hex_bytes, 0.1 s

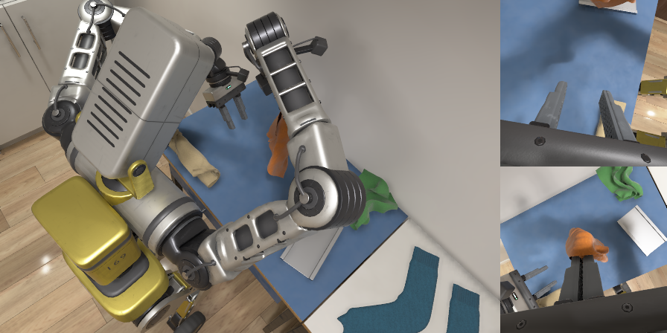R 148 561 525, 38 91 19, 46 0 -89, 2. L 49 784 635, 44 80 -40, -67 0 -74, 42. Base. Camera 1789, 9 85 52, 99 -11 0

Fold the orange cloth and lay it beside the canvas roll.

80180780D79E7F18CCFFF81881F7E37F98667FC9E3800800800
